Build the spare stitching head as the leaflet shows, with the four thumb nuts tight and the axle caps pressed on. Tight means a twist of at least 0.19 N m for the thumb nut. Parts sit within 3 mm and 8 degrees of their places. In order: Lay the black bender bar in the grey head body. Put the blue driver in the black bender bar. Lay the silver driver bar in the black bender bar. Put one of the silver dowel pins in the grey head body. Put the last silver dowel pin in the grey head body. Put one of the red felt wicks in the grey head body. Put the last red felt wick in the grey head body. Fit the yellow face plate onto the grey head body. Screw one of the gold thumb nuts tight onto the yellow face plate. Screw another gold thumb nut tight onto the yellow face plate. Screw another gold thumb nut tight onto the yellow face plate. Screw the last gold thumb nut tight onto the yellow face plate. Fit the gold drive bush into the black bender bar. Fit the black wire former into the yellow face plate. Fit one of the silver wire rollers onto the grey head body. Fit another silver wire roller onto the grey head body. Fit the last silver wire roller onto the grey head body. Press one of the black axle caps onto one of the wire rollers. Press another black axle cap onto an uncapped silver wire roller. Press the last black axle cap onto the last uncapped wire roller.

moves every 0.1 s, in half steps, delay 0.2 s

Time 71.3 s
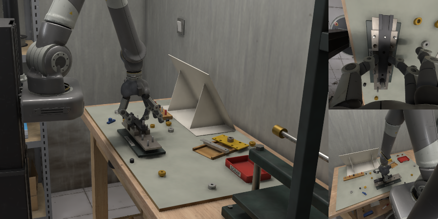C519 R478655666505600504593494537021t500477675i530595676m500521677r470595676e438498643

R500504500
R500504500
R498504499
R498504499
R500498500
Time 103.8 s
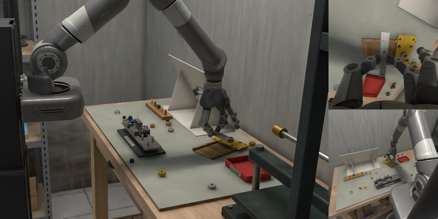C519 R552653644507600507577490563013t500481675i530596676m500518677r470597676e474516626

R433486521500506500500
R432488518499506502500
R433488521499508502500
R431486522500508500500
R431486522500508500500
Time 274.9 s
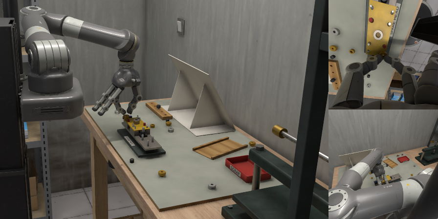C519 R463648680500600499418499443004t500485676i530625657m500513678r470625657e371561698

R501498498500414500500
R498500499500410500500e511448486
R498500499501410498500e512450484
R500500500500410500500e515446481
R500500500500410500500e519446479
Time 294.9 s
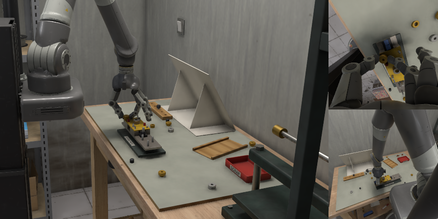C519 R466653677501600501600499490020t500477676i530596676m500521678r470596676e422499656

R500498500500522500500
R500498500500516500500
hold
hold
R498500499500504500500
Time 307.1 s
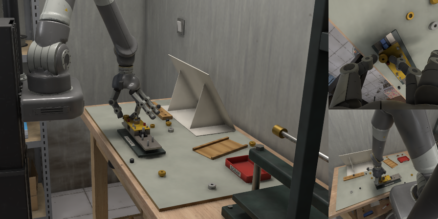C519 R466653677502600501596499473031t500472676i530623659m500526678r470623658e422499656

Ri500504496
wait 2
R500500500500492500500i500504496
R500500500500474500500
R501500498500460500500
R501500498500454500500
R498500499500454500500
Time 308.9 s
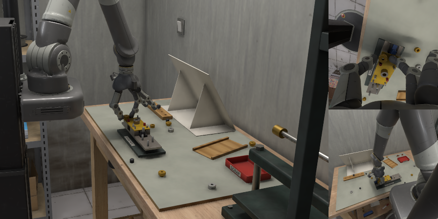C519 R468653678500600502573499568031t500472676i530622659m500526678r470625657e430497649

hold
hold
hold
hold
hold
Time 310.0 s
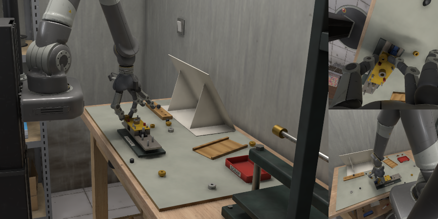C519 R468653678500600502570499571022t500476676i530621660m500521678r470625657e431497649

Rt500507498i500501499m500493497r500495504
Rt500508497i500496503m500491496r500493506
Rt500508497i500493506r500492506
Ri500493505r500492506
Ri500495503r500492506
Ri500496503r500492505
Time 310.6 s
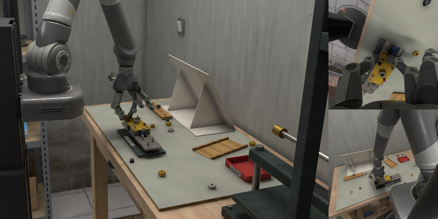C519 R468653678500600502570499571019t500477676i530612667m500520678r470616664e431497649

Ri500493504r500492505
Rr500492505
Ri500497502r500492505
Ri500496502r500492504
Rr500492504
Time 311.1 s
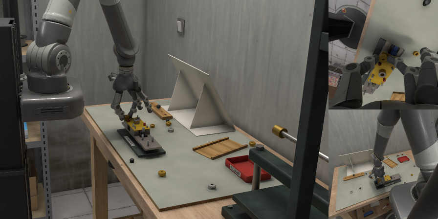C519 R468653678500600502570499571019t500477676i530604672m500520678r470605671e431497649

Ri500498501r500494503
Ri500497501
hold
hold
Ri500496501
hold
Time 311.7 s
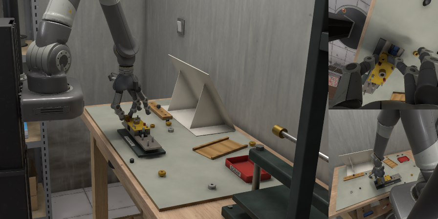C519 R468653678500600502570499571019t500477676i530595676m500520678r470595676e431497649

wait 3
R500500500500512500500
R500500500500536500500
R499498502500552500500
R499498502500558500500
R498500499500558500500
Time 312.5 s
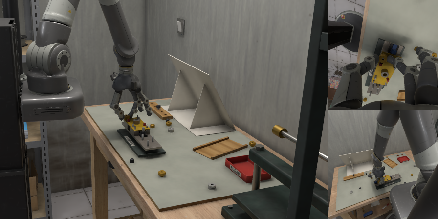C519 R467653678500600502585499552019t500477676i530595676m500520678r470595676e429497650

R498500499500558500500
R500498500500558500500
R500498500498558499500
R500500500498558499500
R500500500500546500500
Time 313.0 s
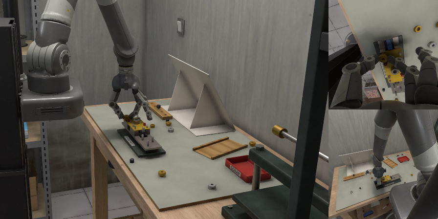C519 R466653677501600501600499498019t500478676i530595676m500520678r470595676e425498654

R500498500500522500500
hold
R500500500500500500500
hold
hold
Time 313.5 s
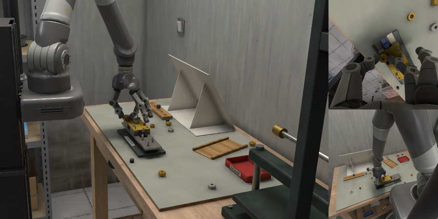C519 R466653677502600500597498476019t500478676i530595676m500521678r470595676e423498655

Rt500504499m500495498
Rt500501500m500499500
Rt500499500m500501500
Rt500497500m500502500
Rt500496500m500504500
Rt500496500m500504500
Ri500511495r500511494
Ri500516491r500517491
Rt500499500i500520488r500517490
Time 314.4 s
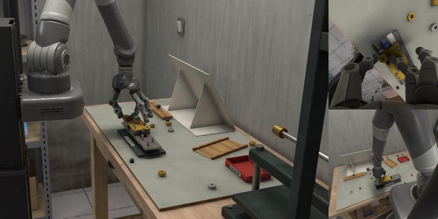C519 R466653677502600500597499476028t500474676i530595676m500525678r470595676e423498655

Ri500518488r500516489
Ri500514490r500513490
Rr500510492
Ri500504497
Ri500502498
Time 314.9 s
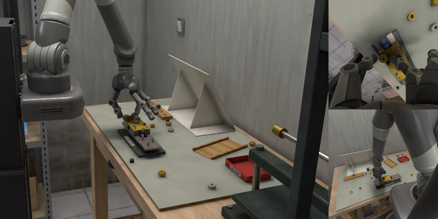C519 R466653677502600500597499476031t500472676i530620661m500526678r470619662e423498655

hold
Ri500501499r500501499
Ri500504496
hold
hold
R500500500500488500500
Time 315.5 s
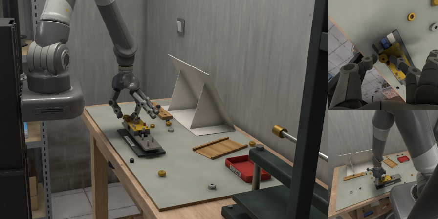C519 R466653677502600500597499476031t500472676i530622659m500526678r470624657e423498655

R500500500500464500500i500502498
R501500498500448500500
R501500498500442500500i500504496
R500500500500440500500
R499500502500442500500
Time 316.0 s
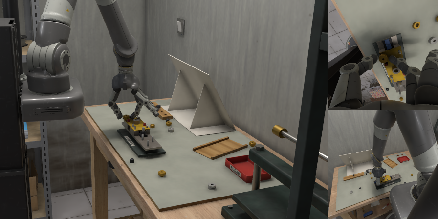C519 R467653677501600501600499506031t500472676i530621660m500526678r470624657e425498654

R500500500500442500500i500503497
R501500498500442500500
R501500498500442500500
R500498500500442500500
R500498500499442502500i500503497
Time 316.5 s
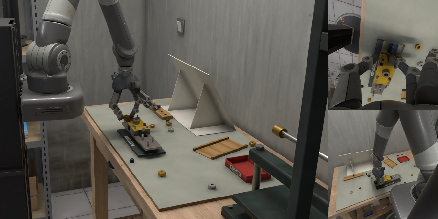C519 R468653678501600501580498560031t500472676i530621661m500526678r470624657e429497650

R500500500499444502500
R500502500502442501500
R500502500502442501500i500503497
R500500500500442500500m500503501
R500500500500442500500i500503497
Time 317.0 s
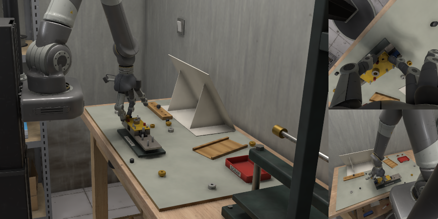C519 R468653680499600502529498596029t500472676i530619662m500524678r470624657e435497645

R500500500500442500500i500506494m500504501
R500500500500442500500m500501500
R503500500500454500500
R506500502500478500500
R505500504m500499500
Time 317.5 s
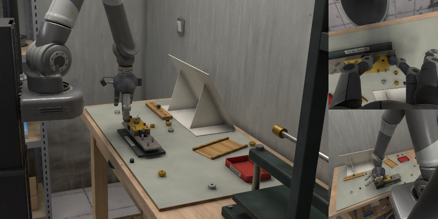C519 R466653680498600501476499597032t500471676i530619662m500527678r470624657e438497642

R502502501500504500500
R503502500
Rt500500499
hold
hold
R503500502500516500500
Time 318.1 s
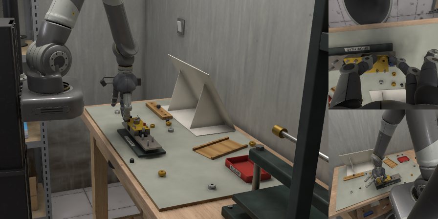C519 R466653680498600500475499597031t500472675i530619662m500526678r470624657e438497642

R503500502500532500500
R502500501501538498500
R500500500501538498500t500500501
R500500497500538500500
R500500497500536500500
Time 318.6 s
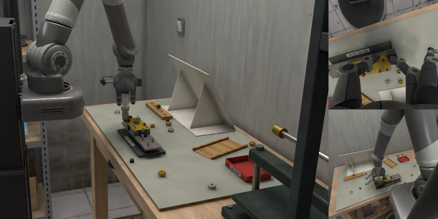C519 R466653680499600501501499600031t500471675i530619662m500526678r470624657e436497644

R500500500500520500500
R500500500500506500500
R500500500
hold
Rt500505500m500495500
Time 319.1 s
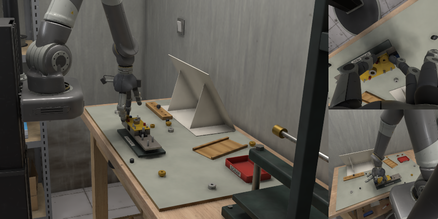C519 R467653679499600501519499598031t500471676i530619662m500526678r470624657e435497644

Rt500506500
Rm500494500
Rt500506500m500500499
Rt500506500
Rt500506500
Rt500502499i500505495m500495499
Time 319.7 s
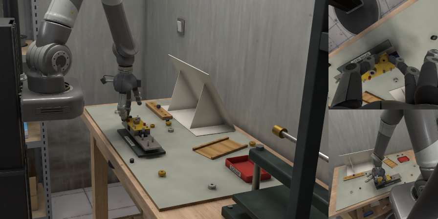C519 R467653680499600501518499598022t500478676i530619662m500524678r470624657e435497644

Rt500503498i500503498m500490498r500495504
Rt500504497i500498502m500489497r500493506
Rt500505498i500494505m500489497r500492506
Ri500491507r500492506
Ri500492506r500492506
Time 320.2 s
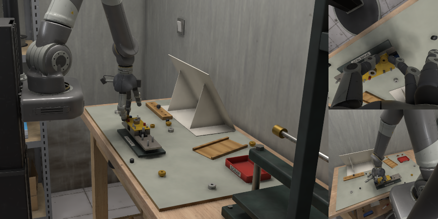C519 R467653679499600501518499598019t500479676i530617663m500522678r470618662e435497644

Rr500492505
Ri500497502r500492505
Ri500498501r500492505
Rr500492505
Ri500498501r500492504
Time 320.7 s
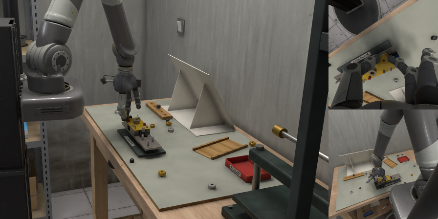C519 R467653679499600501518499598019t500479676i530608670m500522678r470606670e435497644

Ri500496502r500491504
Ri500495503
Ri500495503
hold
hold
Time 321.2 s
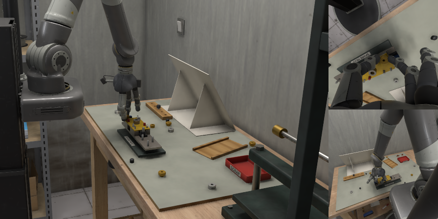C519 R467653679499600501518499598019t500479676i530603673m500522678r470595676e435497644

hold
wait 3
R500500500500516500500
R500500500500546500500
R499500502500564500500
R499500502500568500500
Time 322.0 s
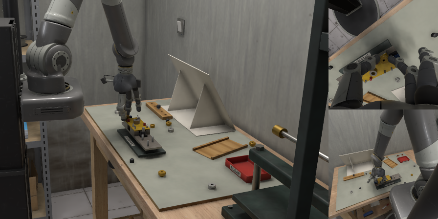C519 R467653679499600501534499594019t500479676i530601674m500522678r470595676e434497645

R499498502500568500500
R499498502500570500500
R502500501500570500500
R502500501500568500500
R499500502500568500500
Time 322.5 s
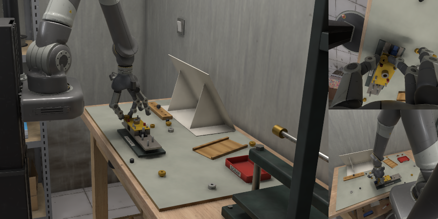C519 R467653678500600502586499551019t500479676i530601674m500522678r470595676e430497649

R500500500500568500500
R502500501500568500500
R502500501500568500500
R500498500500552500500
R500498500500524500500
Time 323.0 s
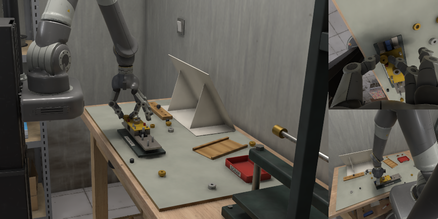C519 R466653678501600501599499487019t500479676i530601674m500522678r470595676e426498653

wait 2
R500500500500500500500t500504499i500499500m500493498
Rt500501499i500499500m500497499
Rt500499500i500501500m500501500
Rt500498500i500501500m500502500
Rt500497500m500503500
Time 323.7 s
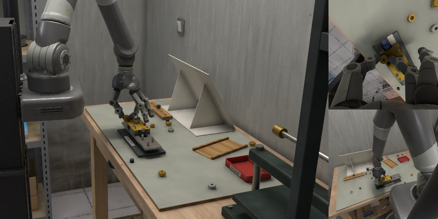C519 R466653678501600501597499476021t500479676i530601674m500523678r470595676e425498654

Rt500496500m500504500
Rt500494500i500511493r500513493
Ri500512492m500501500r500520489
Ri500512492m500499500
Ri500511492r500516489
Ri500511491r500511492
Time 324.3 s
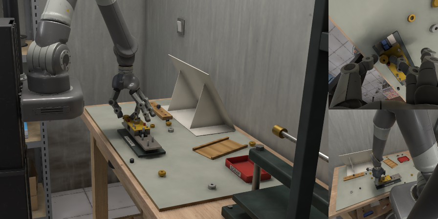C519 R466653678501600501597499476032t500472676i530611668m500527678r470610668e425498654

Rr500508493
Ri500505496r500504497
Ri500505496r500502498
hold
hold
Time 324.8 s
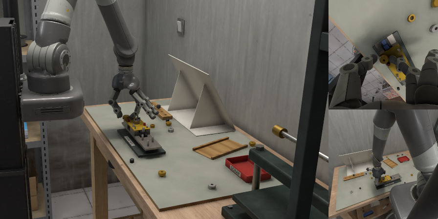C519 R466653678501600501597499476031t500471676i530622660m500526678r470624658e425498654

hold
R500500497500488500500i500502498
R500500497500466500500
R500500497500452500500
R502498497500448500500
R502498497500448500500
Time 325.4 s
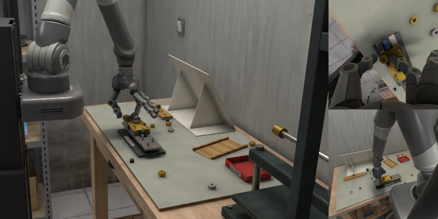C519 R466653677501600501600499493031t500471676i530623659m500526678r470624657e427498652

R501500498500450500500
R501502498500450500500
R501500498500450500500
R501500498500448500500
R500500497499448502500
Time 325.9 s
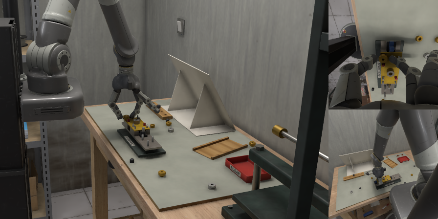C519 R467653678501600502593499538031t500471676i530623659m500526678r470624657e430497650

R498500499499450502500
R500500500502450501500
R500498500502450501500
R500500500500450500500m500501500
R499502502500450500500m500502500
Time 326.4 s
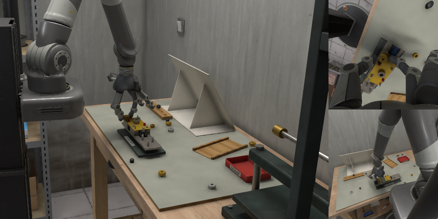C519 R468653679499600502558499581030t500471676i530623659m500525678r470624657e434497646

R499500502500460500500
R500500500500482500500
Rm500503501
hold
hold
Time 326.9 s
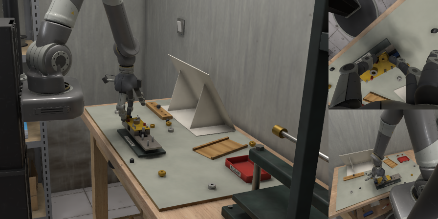C519 R468653679499600501528499596030t500471676i530623659m500525678r470624657e436497644

hold
Rm500503501
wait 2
Rt500505500i500502498m500497501
Rm500496501
Rt500505500m500496500
Rt500505500m500494500
Rt500502500m500494500
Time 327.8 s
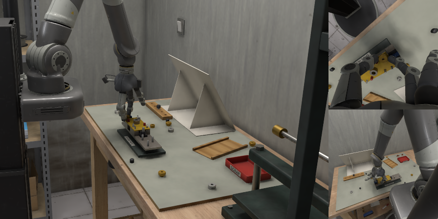C519 R468653680499600501529499596024t500475676i530622660m500522678r470624657e436497644

Rm500498499
Rt500504498i500501499m500494497r500496503
Rt500506498i500496504m500491496r500493506
Ri500492506r500492506
Rt500506498i500491507m500491497r500492506
Ri500492506r500492506
Ri500492505r500492505
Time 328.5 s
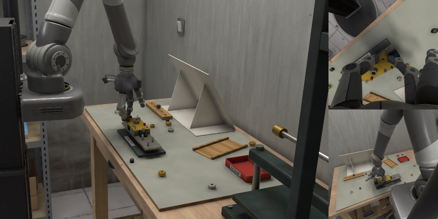C519 R468653680499600501529499596020t500477676i530614666m500520678r470616664e436497644

Rr500492505
Ri500496503r500492505
Ri500494503r500492505
Ri500495503r500492504
Ri500501499r500492504
